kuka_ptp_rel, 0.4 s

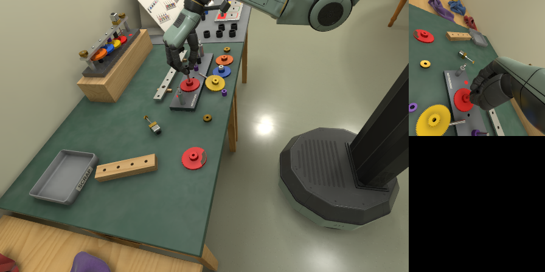R joints 1 24 90 25 -85 -41, 689 89 919, 3 0 -100, 72 69 2, 7, tips 20 43 148, 31 69 150, 8 69 149, -14 51 69. Torso joints 680. Base. Camera 450 665 1310, 24 -58 -78, -97 -20 -15

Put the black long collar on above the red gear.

PTP_REL {A1 0.16, A2 0.03, A3 -0.25, A4 0.09, A5 0.13, A6 -0.22}
GRIP(0.0)
